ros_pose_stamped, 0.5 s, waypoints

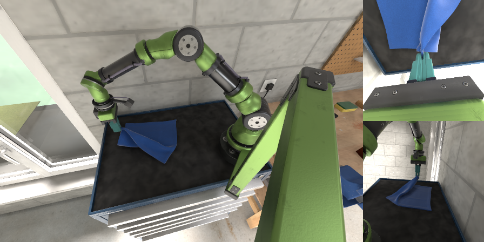R 465 238 89, 0 0 -100, -72 69 -1, 3. Camera 23 432 547, 37 -59 -72, -85 -53 0
pose: {position: {x: 0.4654, y: 0.2383, z: 0.0894}, orientation: {x: -0.391, y: 0.920, z: -0.003, w: 0.000}}
gripper: {position: 0.0032}

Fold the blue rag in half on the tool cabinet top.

pose: {position: {x: 0.5123, y: 0.1956, z: 0.0617}, orientation: {x: -0.228, y: 0.974, z: 0.001, w: 0.002}}
gripper: {position: 0.0000}
